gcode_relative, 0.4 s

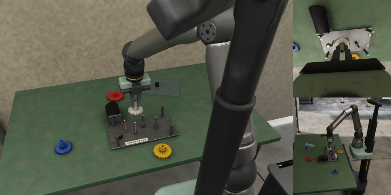R 441 182 137, 0 0 -100, 1 -100 0, 14. Base. Camera -287 332 750, 76 -20 -62, -26 -97 0

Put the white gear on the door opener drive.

G91 G1 X-11.0 Y29.3 Z-8.3 A-0.1 B-0.3 C1.8 S0.0
